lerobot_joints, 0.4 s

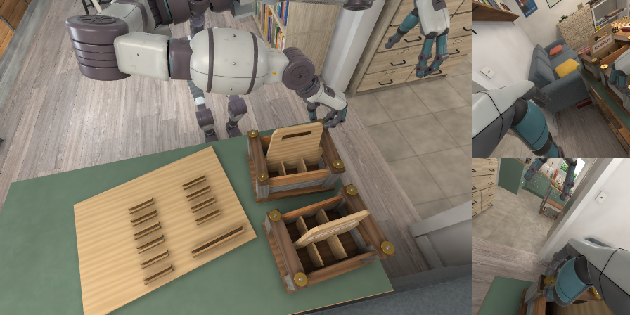R joints 145 14 -108 97 94 -39 24, 714 231 913, -1 2 -100, 48 88 2, 17, tips 22 38 153, 34 76 155, 8 76 154. L joints 83 72 -13 110 72 -93 24, 680 499 1046, 0 1 -100, -100 -1 0, 119, tips 21 14 152, 30 -130 154, 6 -130 154. Torso joints 281. Camera 1088 -155 1523, -49 11 -86, 34 94 -7
{"right_j1.pos": 145.4, "right_j2.pos": 14.3, "right_j3.pos": -108.0, "right_j4.pos": 96.6, "right_j5.pos": 93.5, "right_j6.pos": -39.4, "right_j7.pos": 23.9, "right_grip.pos": 15, "right_thumb_x.pos": 21.7, "right_thumb_y.pos": 38.3, "right_thumb_z.pos": 153.5, "right_index_x.pos": 34.1, "right_index_y.pos": 75.7, "right_index_z.pos": 155.1, "right_middle_x.pos": 7.9, "right_middle_y.pos": 76.3, "right_middle_z.pos": 154.3, "left_j1.pos": 82.7, "left_j2.pos": 71.8, "left_j3.pos": -13.4, "left_j4.pos": 110.4, "left_j5.pos": 71.6, "left_j6.pos": -93.3, "left_j7.pos": 23.7, "left_grip.pos": 100, "left_thumb_x.pos": 21.4, "left_thumb_y.pos": 13.5, "left_thumb_z.pos": 151.9, "left_index_x.pos": 29.9, "left_index_y.pos": -129.6, "left_index_z.pos": 153.6, "left_middle_x.pos": 5.8, "left_middle_y.pos": -130.1, "left_middle_z.pos": 154.5, "t1.pos": 281.0}

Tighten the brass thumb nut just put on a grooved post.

{"right_j1.pos": 147.3, "right_j2.pos": 11.0, "right_j3.pos": -107.9, "right_j4.pos": 101.6, "right_j5.pos": 70.3, "right_j6.pos": -54.5, "right_j7.pos": 71.6, "right_grip.pos": 2, "right_thumb_x.pos": 26.7, "right_thumb_y.pos": 59.2, "right_thumb_z.pos": 147.4, "right_index_x.pos": 31.7, "right_index_y.pos": 62.3, "right_index_z.pos": 150.5, "right_middle_x.pos": 7.9, "right_middle_y.pos": 65.2, "right_middle_z.pos": 149.9, "left_j1.pos": 82.6, "left_j2.pos": 71.8, "left_j3.pos": -13.3, "left_j4.pos": 110.5, "left_j5.pos": 71.6, "left_j6.pos": -93.2, "left_j7.pos": 23.6, "left_grip.pos": 100, "left_thumb_x.pos": 21.4, "left_thumb_y.pos": 13.5, "left_thumb_z.pos": 151.9, "left_index_x.pos": 29.9, "left_index_y.pos": -129.6, "left_index_z.pos": 153.6, "left_middle_x.pos": 5.8, "left_middle_y.pos": -130.1, "left_middle_z.pos": 154.5, "t1.pos": 280.8}
